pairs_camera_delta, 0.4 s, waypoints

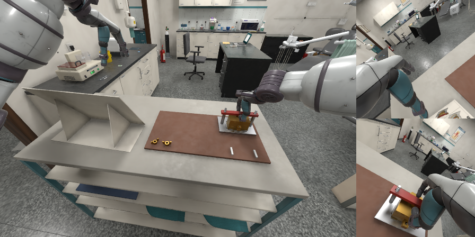R 312 -16 687, -2 76 66, 18 -64 74, 19, tips 25 31 133, 26 87 135, 8 54 86. L -268 -263 580, 0 78 63, -29 60 -75, 119, tips 21 14 152, 30 -130 154, 6 -130 154. Camera 507, 0 -78 -63

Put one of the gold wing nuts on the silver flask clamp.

R: position x=-13 y=-28 z=-27 rotation rx=+0.0 ry=-1.1 rz=-0.9 grip=+1 thumb thumb_x=+0 thumb_y=-1 thumb_z=+0 index index_x=-1 index_y=-1 index_z=+0 middle middle_x=+0 middle_y=+0 middle_z=+7 | L: position x=+0 y=+0 z=+0
